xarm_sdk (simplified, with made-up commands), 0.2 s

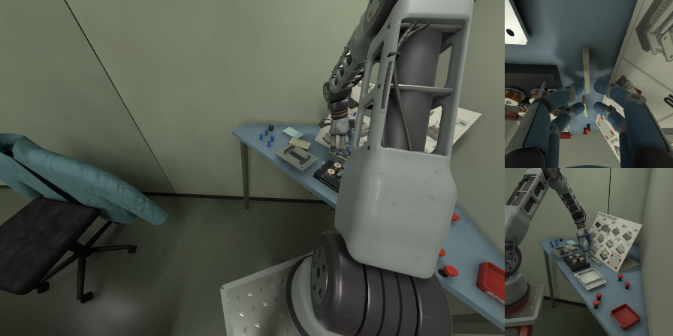R 709 -369 56, -40 -21 -89, 48 -88 0, 14, tips 18 -15 146, 18 15 146, -18 15 146, -18 -15 146. Base. Camera 307 166 527, 66 -21 -73, -30 -95 0
arm.set_servo_cartesian([709.0, -369.4, 56.2, -179.8, 27.0, 28.7])
arm.set_gripper_position(92)
arm.move_thumb(18.0, -14.5, 146.2)
arm.move_index(18.4, 15.2, 146.4)
arm.move_middle(-18.4, 14.6, 146.5)
arm.move_ring(-18.4, -14.9, 146.3)
base.move(0.0, 0.0, 0.0)

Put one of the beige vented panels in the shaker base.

arm.set_servo_cartesian([708.4, -368.2, 40.2, -179.8, 26.9, 28.8])
arm.set_gripper_position(145)
arm.move_thumb(18.0, -18.5, 146.2)
arm.move_index(18.4, 19.2, 146.4)
arm.move_middle(-18.4, 18.7, 146.5)
arm.move_ring(-18.4, -18.9, 146.3)
